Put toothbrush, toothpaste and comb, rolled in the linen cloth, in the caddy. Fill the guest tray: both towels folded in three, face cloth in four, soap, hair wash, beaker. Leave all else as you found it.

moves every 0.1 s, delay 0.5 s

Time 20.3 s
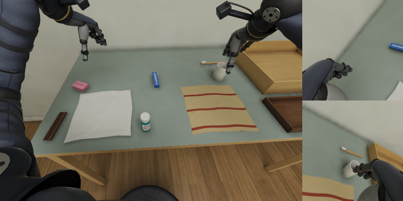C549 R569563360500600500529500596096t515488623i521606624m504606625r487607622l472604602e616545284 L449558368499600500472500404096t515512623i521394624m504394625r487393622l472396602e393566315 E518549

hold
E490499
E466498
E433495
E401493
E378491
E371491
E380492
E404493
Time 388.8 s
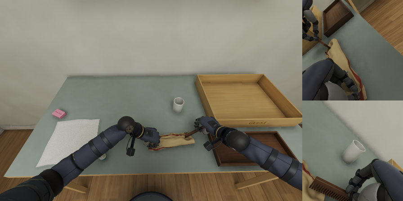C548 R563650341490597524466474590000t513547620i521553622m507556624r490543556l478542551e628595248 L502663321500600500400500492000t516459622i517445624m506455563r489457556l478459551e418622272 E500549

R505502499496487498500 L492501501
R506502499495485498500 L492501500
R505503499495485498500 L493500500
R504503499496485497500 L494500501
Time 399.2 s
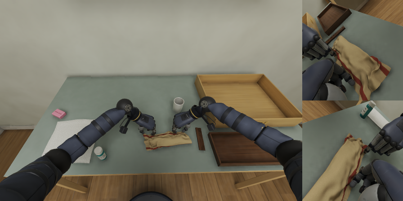C548 R540661343501600500401501484018t516523624i516569624m506543574r490541566l479539559e609597289 L496661338499600501401499511021t514478625i515428625m507456574r490460566l479461560e421615286 E500549

hold
R500501500 L500501500
R500503499 L501503499
R499505499 L501505498
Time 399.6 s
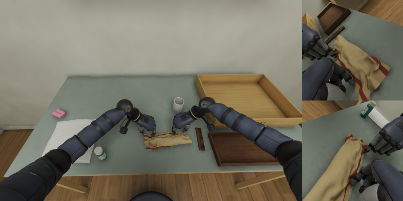C548 R540661343501600500401501484022t515521624i515573626m506543574r490541566l479539560e609597289 L496661338499600501401499511021t514478625i515428625m507456574r490460566l479461560e421615286 E500549

R499505499 L501506498
R499505498 L501505498
R500505498 L500505498i500499500
R500505499500499499500i500501500 Lt501500500
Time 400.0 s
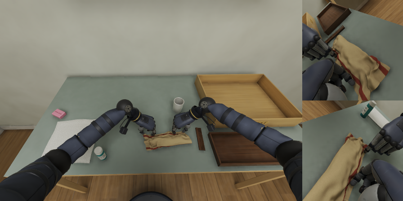C548 R540662343501600500401501484022t515521624i515573626m506543574r490541566l479539560e609597289 L496662338499600501401499511021t514478625i515428625m507456574r490460566l479461560e421615286 E500549

hold
hold
Ri500503500 Li500498501
Lt502500500i500497501
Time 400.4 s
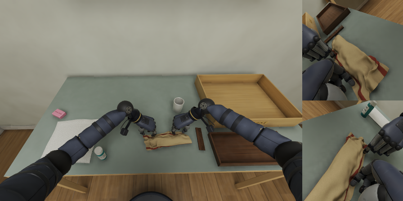C548 R539663343501600500401501485022t515521624i515571625m506543574r490541566l479539560e608598289 L496663338500600501401499511021t514479625i515429625m507456574r490460566l479461560e422615286 E500549

Rt500501501i500501501 Lt502498500i500499501
R501504499t501505500i501496500r500500499 Lt501494499i500504499r500500499l500500499
R500504499t501513498i502488498m500500497r500500497l500500497 L500505500t501490498i501508498m500500497r500500497l500500498
Rt501518496i502483496l501500497 Lt500490498i501509498l500500497
R501504499t501511498i501489498m500500497r500500497 L500504500t500495499i501505499m500500497r500500497
Rt500503499i500495499m500500498r500500498l501500498 Lm500500497r500500497l501500498
Rt500497501i500499500 Lt501495499i501506499m500500497r500500497l501499498
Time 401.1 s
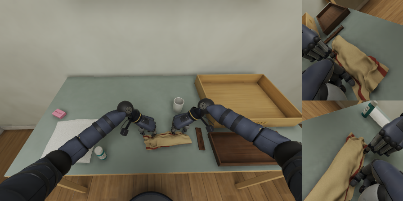C548 R539663343501600500401501484021t515521624i515571625m506543574r490541566l479539560e608598289 L496663338500600501401500511021t515478624i515429625m507456574r490460566l479461560e422615286 E500549

R502503500t499493502i499504501m500500502r500500501l500500501 L499503500t501496499m500500497r500500497l501499498
Rt499490502i499508502r500500502l500500503 Lt500498500i500505500m500500497r500500497l500500498
Rt499490502i499508502r500501503 Lt499501501i500502500m500500497l500500498
R501503500t500491502i499508502m500500502r500500502 L498503500t500503502m500499498r500499498
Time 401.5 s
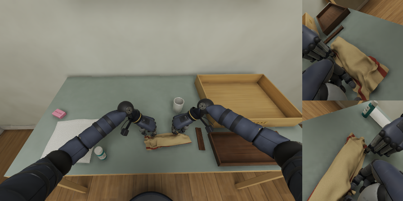C548 R538663343501600500401501484000t516537622i516561623m506543571r490540563l479539557e608598289 L497663338500600501401500511008t515469623i516435624m507456570r490460563l479461557e422615286 E500549

Rt500493501i499508501r500500502l500500501 Lm499500500r499498500l500499499
Rt500494501i499508501 Lt500502501i500499501m499500502l500500501
Rt500498500i499505501 Lr500500501
Rt501503500i500501501 Lt500503501i500498501m500500502r500500502
